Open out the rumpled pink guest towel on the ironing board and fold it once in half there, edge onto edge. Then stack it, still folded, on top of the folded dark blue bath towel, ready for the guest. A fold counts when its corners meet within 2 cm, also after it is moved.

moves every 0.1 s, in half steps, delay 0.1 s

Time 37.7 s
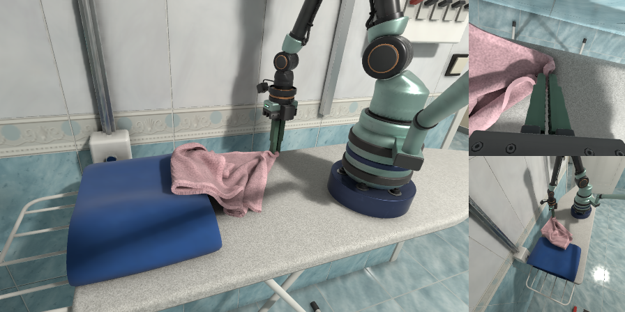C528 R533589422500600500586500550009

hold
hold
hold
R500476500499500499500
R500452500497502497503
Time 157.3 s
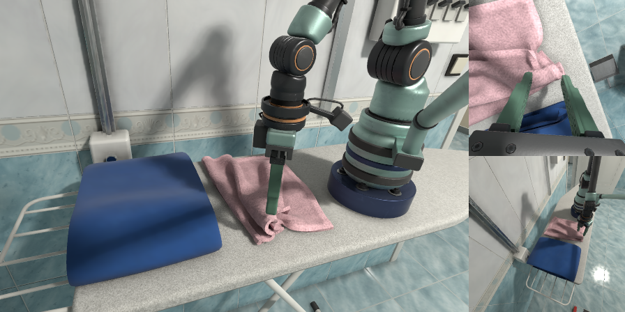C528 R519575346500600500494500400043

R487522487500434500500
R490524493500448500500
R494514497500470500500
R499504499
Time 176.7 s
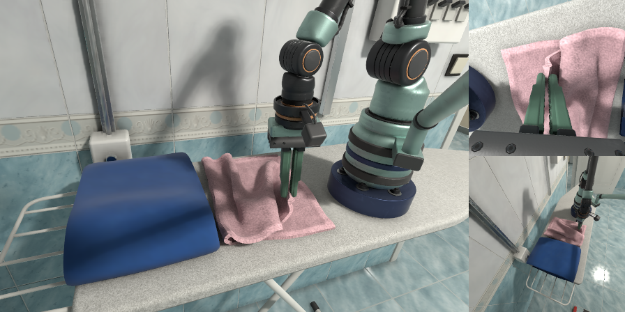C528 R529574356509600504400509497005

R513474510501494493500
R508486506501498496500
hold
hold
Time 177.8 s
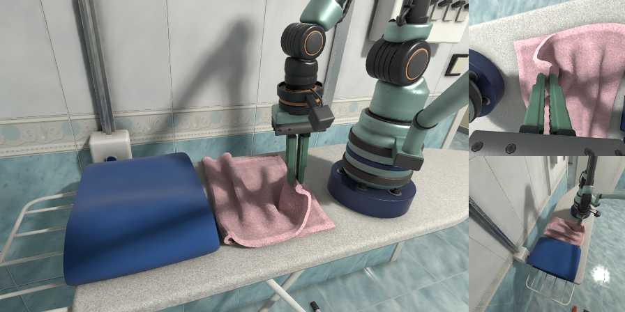C528 R532571357512599506401513495005

R534518500508494486500
R537522500508494486500
R535524499508494486500
R533526499508494489500
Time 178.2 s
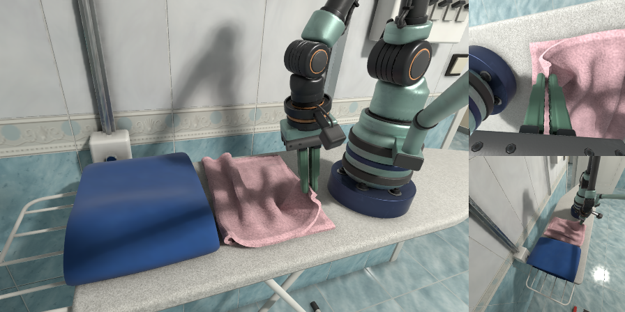C528 R541576357524596514404525492005

R527530499507494493500
R527534499506494494500
R521536499504496496500
R517536497504498499500
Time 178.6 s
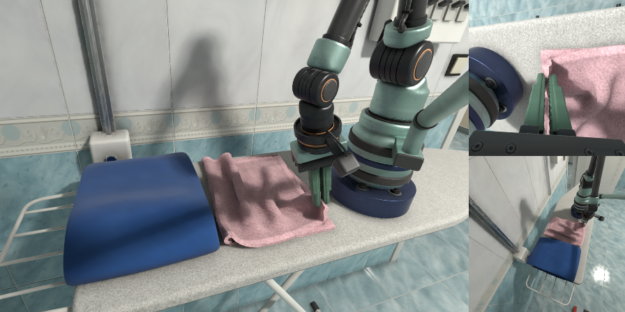C528 R546583356528594520405530489005

R510530499
R504524499499500501500
R500514500
hold
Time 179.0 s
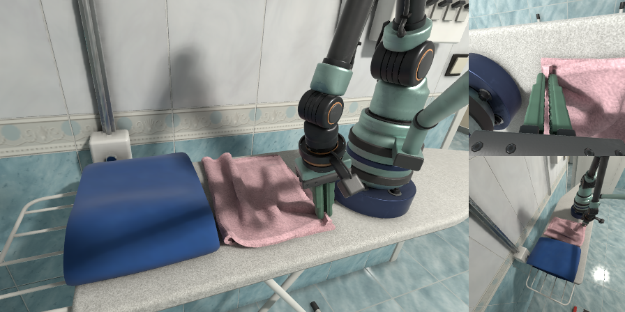C528 R548588356527594520405530489005

hold
R500500500500500500500
hold
R500502500500500500504
hold
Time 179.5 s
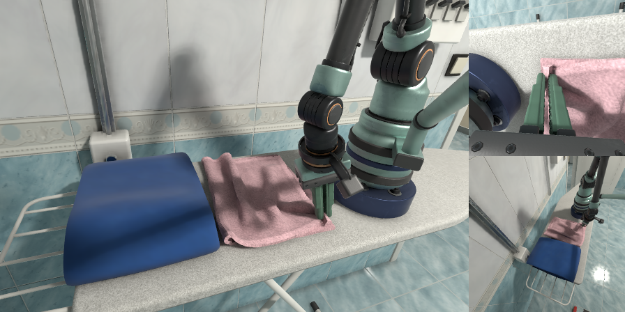C528 R548589356527594520405529489008

R500502500500500500510
hold
R500502500
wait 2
R501478499501500499500
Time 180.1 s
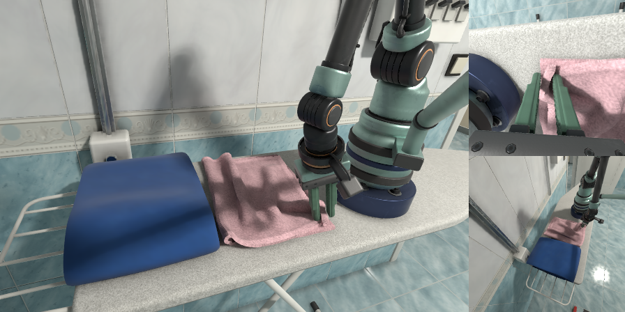C528 R548589356527594520405530489018

R499454501500498497513
R484432507492490497500
R468422518484482499521
R451438530479476501500
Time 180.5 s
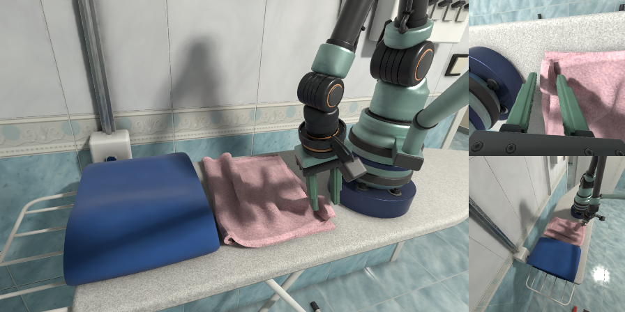C528 R545578357527595518406530483038

R436460538476474504500
R432482545480480509500
R435496548483486511500
R435502554487490513500
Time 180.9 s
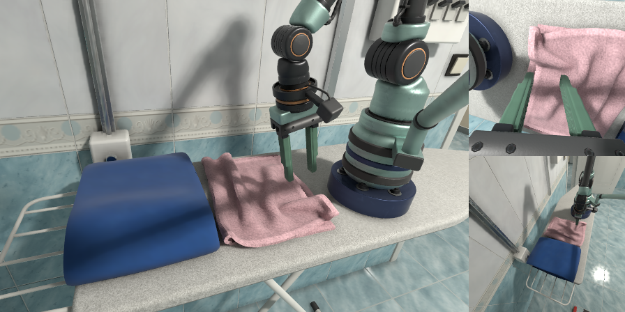C528 R532570367521598506409522464039

R437504561490494513500
R434504569493498516500
R432504577496500516500
R434504584499504516500
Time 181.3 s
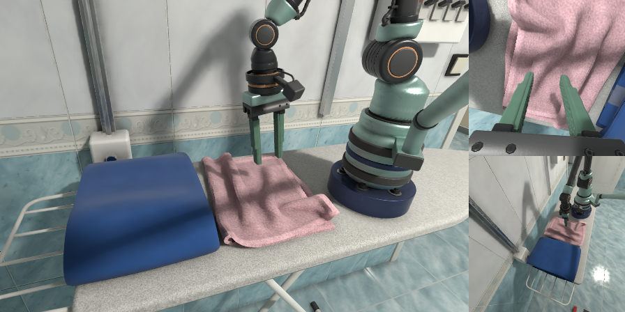C528 R518570382511599500409510460039

R434504589500508514500
R444504582501510513500
R455504568501510510500
R473502541
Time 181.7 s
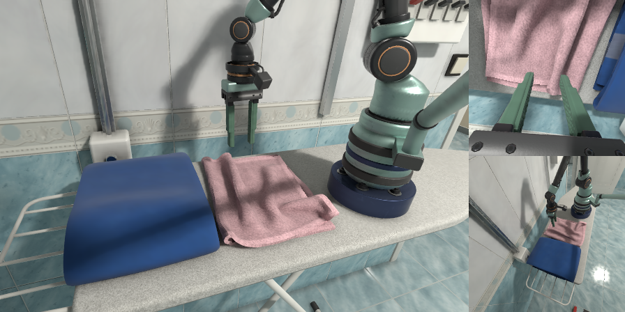C528 R505571401502600499406502465039

R490502513500502503500
hold
hold
R506500497500470500508
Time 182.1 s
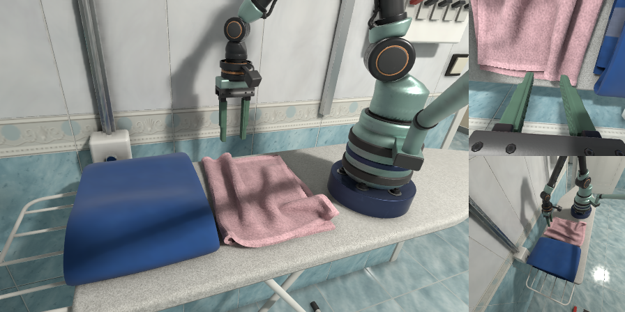C528 R503571404500600500406500467039

R514502494500436500517
R518508493499416501500
R518512493499410501507
R518514493500412500500
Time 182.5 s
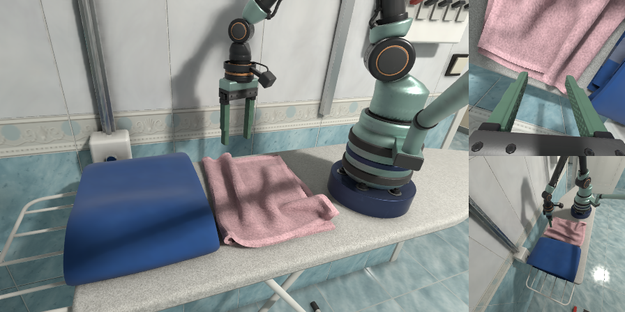C528 R506572403500600500431500427062

R518518493500418500504
R514522494500428500500
R511526494500434500500
R511528494500440500500
